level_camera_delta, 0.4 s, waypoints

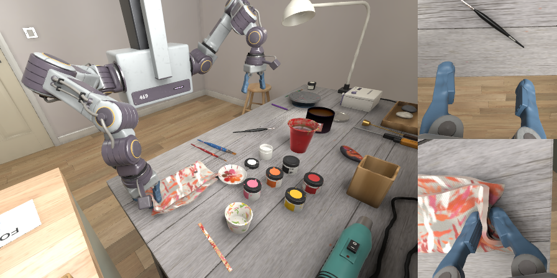R -171 402 360, 13 98 11, -75 17 -64, 6. L 160 244 761, 0 100 0, -90 0 -43, 72. Base. Camera 419, -3 52 85, 100 6 0

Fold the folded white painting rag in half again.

R500501501500500500499 L500500501 B500500500
